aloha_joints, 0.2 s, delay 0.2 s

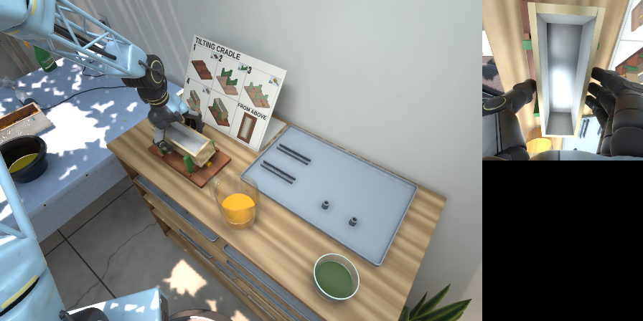R joints -6 31 -27 113 13 31 26, 660 -204 110, 10 -15 -98, 58 -79 18, 92, tips 0 -59 176, 30 56 178, 0 56 178, -30 56 178. Torso joints 516. Base. Camera -10 -265 756, 62 -13 -78, -25 -97 -4
[-0.105, 0.536, -0.472, 1.979, 0.225, 0.543, 0.460, 0.60, 0.000, -0.059, 0.176, 0.030, 0.056, 0.178, 0.000, 0.056, 0.178, -0.030, 0.056, 0.178, 0.516, 0.000, 0.000, 0.000]

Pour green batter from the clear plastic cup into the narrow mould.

[-0.129, 0.497, -0.495, 1.980, 0.202, 0.581, 0.478, 0.77, 0.000, -0.073, 0.176, 0.030, 0.070, 0.178, 0.000, 0.070, 0.178, -0.030, 0.070, 0.178, 0.516, 0.000, 0.000, 0.000]
